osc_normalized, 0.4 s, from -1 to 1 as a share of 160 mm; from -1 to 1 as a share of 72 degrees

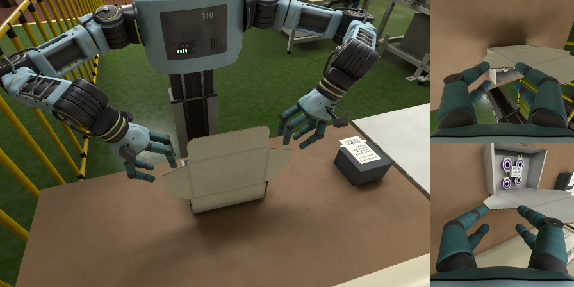R 471 -175 244, 3 47 -88, 1 88 47, 48, tips 19 -32 131, 19 32 131, -19 32 131, -19 -32 131. L 477 164 246, 1 -47 -88, -3 -88 47, 40, tips 18 28 131, 19 -28 131, -19 -28 131, -19 28 131. Base. Camera 882 -137 696, -69 16 -70, 26 96 -3

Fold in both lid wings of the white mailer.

[-0.003, 0.025, -0.031, 0.000, 0.000, 0.000, 0.19, 0.000, 0.021, 0.003, 0.000, -0.018, 0.000, 0.000, -0.018, 0.000, 0.000, 0.023, 0.000, -0.003, -0.015, -0.029, 0.001, -0.004, 0.000, 0.33, 0.000, -0.013, 0.002, 0.000, 0.018, 0.002, 0.000, 0.019, 0.002, 0.000, -0.014, 0.001, 0.000, 0.000, 0.000]
